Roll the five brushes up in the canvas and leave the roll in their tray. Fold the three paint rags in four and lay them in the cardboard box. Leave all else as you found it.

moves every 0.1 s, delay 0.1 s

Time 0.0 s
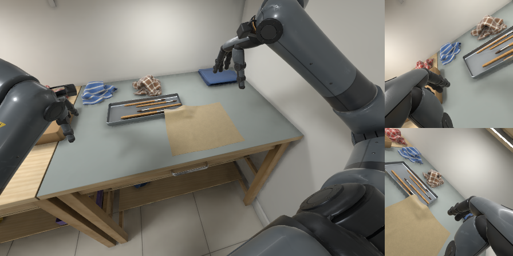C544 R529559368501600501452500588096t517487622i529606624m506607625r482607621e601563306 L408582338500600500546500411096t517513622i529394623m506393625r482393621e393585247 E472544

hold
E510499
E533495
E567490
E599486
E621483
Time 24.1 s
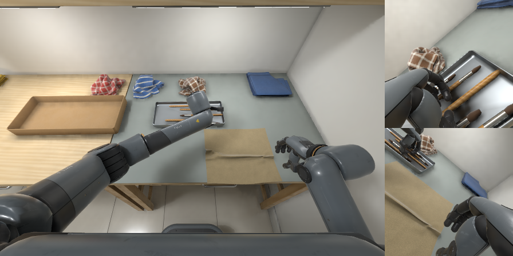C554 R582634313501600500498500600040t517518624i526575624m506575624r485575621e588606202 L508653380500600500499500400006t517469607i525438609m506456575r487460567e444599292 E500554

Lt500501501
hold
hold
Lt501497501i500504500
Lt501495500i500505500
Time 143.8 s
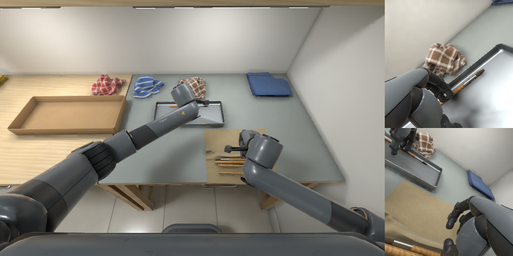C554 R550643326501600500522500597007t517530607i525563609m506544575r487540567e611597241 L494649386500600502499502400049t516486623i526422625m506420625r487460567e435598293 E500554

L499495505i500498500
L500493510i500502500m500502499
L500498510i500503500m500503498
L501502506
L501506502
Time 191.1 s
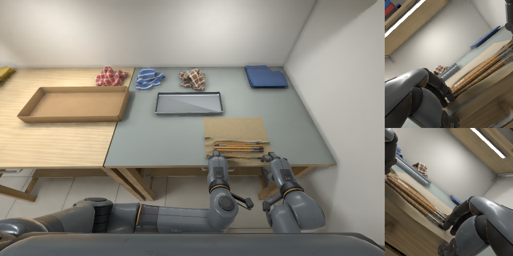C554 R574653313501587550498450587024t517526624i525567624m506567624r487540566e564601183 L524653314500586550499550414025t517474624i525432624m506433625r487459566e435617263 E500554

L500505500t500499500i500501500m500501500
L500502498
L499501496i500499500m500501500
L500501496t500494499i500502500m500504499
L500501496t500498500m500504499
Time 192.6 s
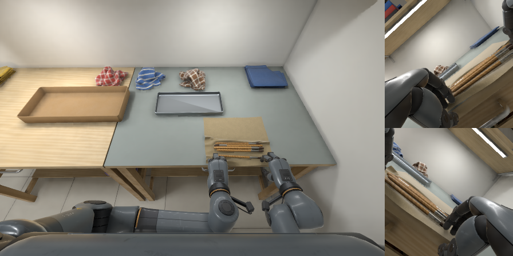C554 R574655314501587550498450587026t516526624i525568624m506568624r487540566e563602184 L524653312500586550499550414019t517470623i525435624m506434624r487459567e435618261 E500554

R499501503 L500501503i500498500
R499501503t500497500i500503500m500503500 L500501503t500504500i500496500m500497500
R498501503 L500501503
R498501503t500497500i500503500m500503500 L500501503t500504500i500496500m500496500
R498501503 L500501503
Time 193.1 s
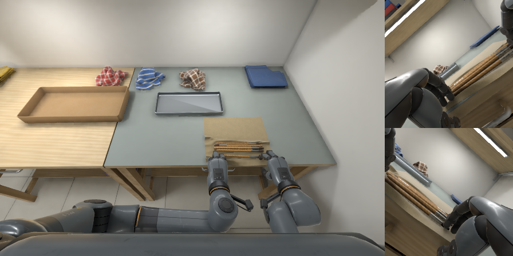C554 R573656316501587550498450587033t516522624i526572625m506572624r487540566e563604186 L524654313500586550499550414031t517477623i526429624m506430624r487459567e435618262 E500554

Rt500497500i500503500m500503500 L500501503t500503500i500497500m500496500
R499500502 L500501503
R499501503t500497500i500503500m500503500 L500501503t500504500i500497500m500497500e499498505
R499501503m500502500 L500501503
R499501503 L500501503
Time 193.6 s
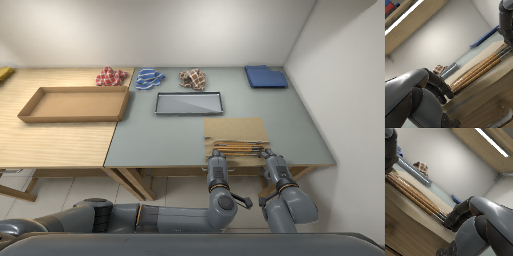C554 R572656317501587550498450587041t516518624i526576625m506576624r487540566e563605187 L524654315500586550499550414039t517481623i526425624m506425624r487459567e435617263 E500554

hold
hold
hold
R503498497t501503500i500499500m500499500 L499500499t500498500i500501500m500501500
R507498495t501506500i500495500m500495500 L498500498t500495500i500504500m500504500
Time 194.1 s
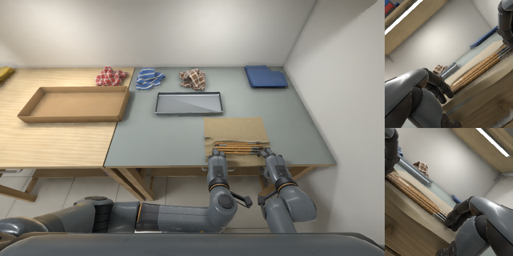C554 R572656318501587550498450587043t516517624i526577625m506577624r487540566e562605188 L524655316500586550499550414043t517483623i526424624m506424624r487459567e436617264 E500554

R506500495 L498501498
R502502498t500504500i500495500m500495500 L499502499i500501500m500501500
R500503500t500504499i500498500m500498500 L500503500t501486497i500506499m500506498r500500498
R500503500t501513497i500494499m500495498r500501498 L500503500t500498500i500503500m500503500r500501500
Rt499500500i500499500m500499500r500500501 L500502499t500495500i500503500m500504500r500500499
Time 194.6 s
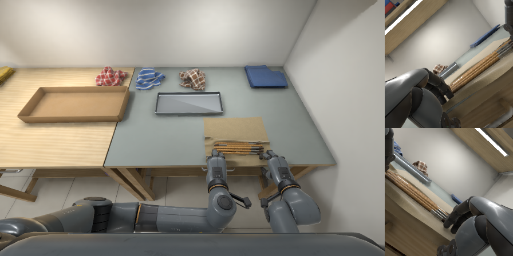C554 R574656316501587550498450587031t517524624i526571625m506571624r487540566e564604186 L523655315500586550499550414031t517475623i526428624m506428624r487459566e435617263 E500554

R500500498t500507499i500496499m500495499r500500499 L500501498t499504502i500500501m500501501r500500501
Rt499497502i500500501m500499501r500500501 L500501497t500502501m500501500
R500500499t500500501i500497501m500496501 Lt501492498i500505499m500506498r500500499
R501500498t500498500i500500501m500498500 L500500498t500499500i500503500m500503500r500500501
R500500498t501509498i500496499m500495499r500500499 L500500497t500498501i499505500m500505500r500500501
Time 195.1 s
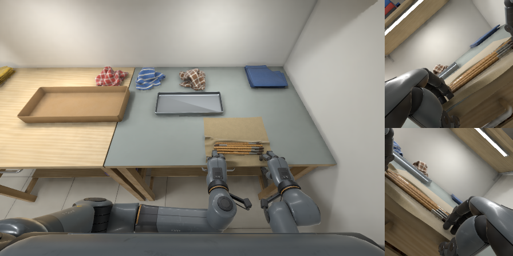C554 R574656316501587550498450587024t517528624i525568625m506569625r487540566e564604186 L523655315500586551499551414027t517473623i526430625m506428625r487460566e435617263 E500554

R500500498t500502500i500497499m500496499r500500501 L500500497t499501501i500504500m500504500r500500501
R500500498t500501500i500497499m500497499r500500501 L500500497t500498500i499506499m500506499
R500500498t501510497i499492498m500492497r500500499 L500500497i500505500m500506500
R500499498t500501501i500497501m500495500r500499500 Lt500497500i499506500m500506500
R500499498i500498501r500499500 L499500498m500506499
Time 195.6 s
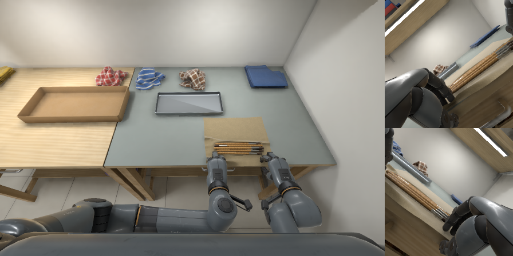C554 R574656315501587550498450587014t517534622i525563624m506566624r487540567e564603185 L523655313500586551499551414021t517470623i525434625m506432625r487460567e435618262 E500554

R500500498t499497502i500497501m500497501r500500501 L499500497t500494498i500506498m500506497r500500499
R500500498t500501499i500498499m500499499 L500500497t502483494i499511496m500511495r500500497
Rt501516495i499490497m500491497r500501498 Lt500499501i500504500m500505500r500500499
R500500499t503526490i499485495m500486494r500500497 L500500498i500499500r500500501
Rt500496501i500501500m500499500r500500501 L500501498t499504502i500502500m500500501
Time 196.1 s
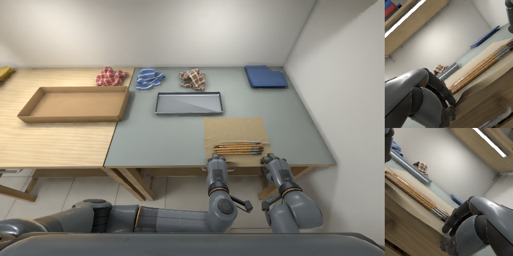C554 R574656314501587550498450587006t517538622i525560624m506562624r487540566e564602184 L523654313500586551500551414002t518458621i525440624m506440623r487460565e435618262 E500554

Rt500496502i500498500m500500501r500500501 Lt502485495i499511497m500508497r500500498
Rt500498501i500497499r500500499 Lt500501500i500501500m500502500r500500501
Rt500503499i500496499m500498500r500500497 Lr500500501
Rt501505499i500496499r500500497 Lt499510503m500500501
Rt500503499r500500497 Lt499506501i500498500m500500501
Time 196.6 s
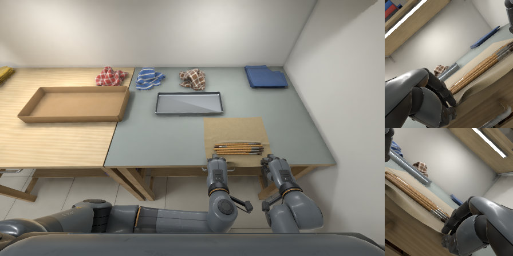C554 R574655314501587550498450587000t517542622i524557624m506558623r487540564e564602184 L523654312500586551499551414004t517461623i525441625m506441624r487460567e435618262 E500554

R500499500t500501500i500498500r500500499 L500500500t500504500i500498500m500498501
R500497500t500497501i500500499m500500501r500500502 L500498500t500501500i500499500m500499501
R500494500t500489502i501506500m500505501r500500504 L500495500t500503500i500497500m500495500
R500493499t500493502i500503501m500501501r500500504 L500493499t500501500i500499500m500499499
R499494500496500500500t500490501i501507501m500505500 L499494500496500499500t500506500i501494500m500494499
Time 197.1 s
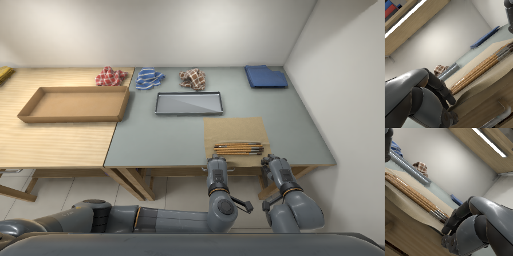C554 R574654314501587550498450587003t517539623i524558624m506559624r487540564e564602184 L523653312500586550499550414013t517468624i525439625m506439625r487460567e435618262 E500554

R499495502491500500500t500496500i500502500m500502500 L500495501490500499500t500501500i500499500m500499500
R499496504487500500500t500494500i501505500m500506500 L501495503487500500500t500505500i500495500m500495500
R498496504486500500500t500497500i500503500m500503500 L502496503486501500500t500501500i500499500m500499500e502500502
R498497504486500500500t500495500i500505500m500505500 L501496503486500500500t500506500i501494500m500494500e503499503
R498496503486500500500t500498500i500502500m500502500 L500496503486500500500t500502500i500498500m500498500
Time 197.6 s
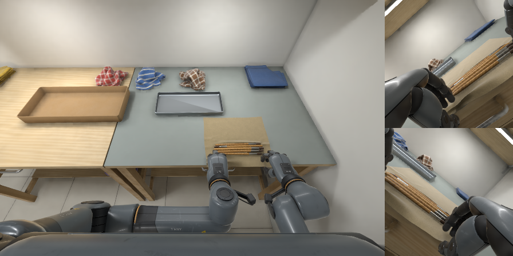C554 R573652314501594535498465594020t517529624i525565625m506565624r487540567e570603187 L523650312501594535499535406023t517473624i525433625m506433624r487460567e434618261 E500554

R498496503486500500500t500495500i500505500m500505500 L500496503486500500500t500506500i500495500m500495500
R498497503486500500500t500499500i500502500m500502500 L501497503486500500500t500501500i500499500m500498500
R498496504486500500500t500494500i500505500m500505500 L501497503486500500500t500506500i500495500m500495500
R498496504486500500500t500499500i500502500m500502500 L501497503486500500500t500501500i500498500m500498500
R498500503490500500500t500494500i500505500m500505500 L500501502490500501500t500506500i500495500m500495500
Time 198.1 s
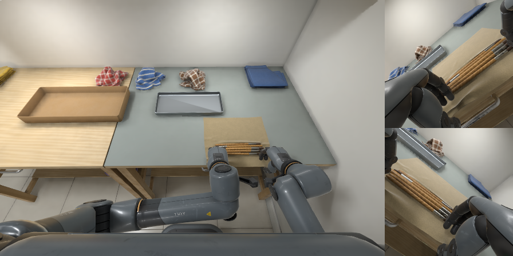C554 R572651315501600510498491600029t517524624i526570625m506570624r487540567e580607197 L524649313501600509499509400033t516478624i526428625m506428625r487460567e438618262 E500554

R499507501t500490500i501509500m500509500 L500507501t500510500i501491500m500491500
R500508501499500500500t500486500i501513500m500513500 L500508502t500512500i501489500m500489500
R501503503 L500503503
R501500506m500505500 L500500505
R501500507i500501500 L500500506t501500500i500501500m500501500
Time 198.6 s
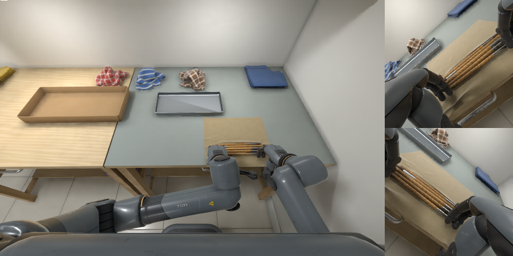C554 R572653316501600500499500600057t517510624i527584625m506584625r487540567e583609203 L524650314500600500499500400058t516490624i527416625m506416625r487460567e440618262 E500554

R500501506 L500500506t500501500i500499500m500499500
R500500505 L500500505m500499500
R500500505 L500500505t500501500m500499500
R500500505 L500500505
R500500505 L500500506i500499500
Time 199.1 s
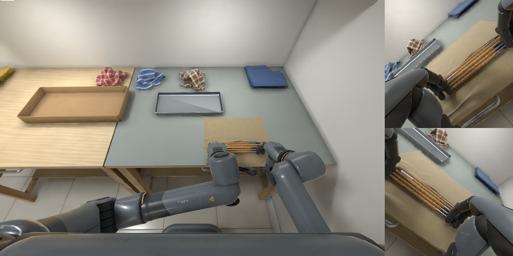C554 R572653319501600501498500600060t517508624i527585625m506585625r487540567e583610206 L524650317500600501499501400061t517492624i527415625m506415625r487460567e440618263 E500554

R500499505 L500500506
R500499506 L499500505i500498500
R500500506i500501500 L499500505
R500500505 L500500506
R499500505 L501500506
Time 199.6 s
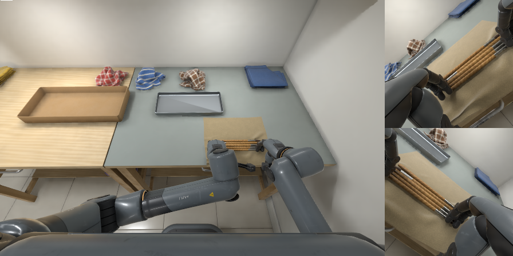C554 R572652322501600500499500600060t517508624i527584625m506585625r487540567e584612209 L524650320500600501499501400061t517492624i527414625m506415625r487460567e441617265 E500554

R499500506 L500500506e499498506
R500500506 L500500505m500499500
R500500505 L500500505i500501500
R500500505 L500500506
R499500506 L500500505
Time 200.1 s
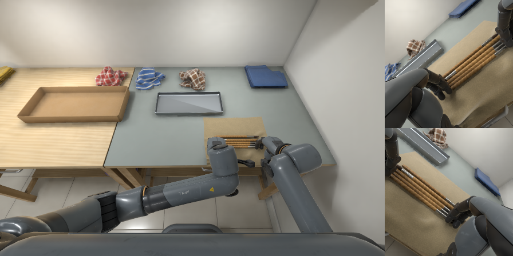C554 R572652324501600500499500600060t517508624i527585625m506585625r487540567e584612212 L524650323500600501499501400062t517492624i527414625m506414625r487460567e441616267 E500554

R499500506 L500500505
R500500504 L500500504i500499500
hold
hold
hold
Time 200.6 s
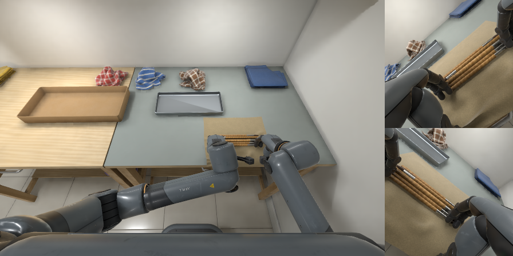C554 R572652327501600500498500600060t517508624i527585625m506585625r487540567e584613214 L524650325500600500499500400061t517492624i527415625m506414625r487460567e441616268 E500554

R503501499t500501500i500499500m500498500 L499501500t500499500i500502500m500502500
R506502499t500503500 L498502500t500497500
R505503499t501512499i500495499m500494499r500500498 L498503499t501487499i500506500m500506499r500500498
R502503500t500502500i500499500m500499500r500501500 L499503499t501476497i499511499m500511498r500500497
R501503500r500500501 Lt500502500i500500499m500501500r500500501
